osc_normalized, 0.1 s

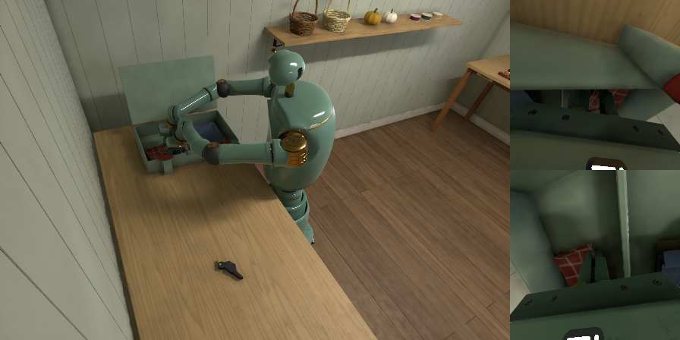R 668 -128 34, 34 3 -94, -84 -43 -32, 4. L 624 -40 34, 40 -9 -91, 83 46 32, 16. Base. Camera 344 1116 1103, -9 -71 -70, -99 4 10

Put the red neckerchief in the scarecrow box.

[-0.003, -0.002, 0.004, -0.001, 0.016, 0.000, 0.71, -0.001, -0.002, 0.001, -0.012, 0.010, -0.007, 0.57, 0.000, 0.000, 0.000]
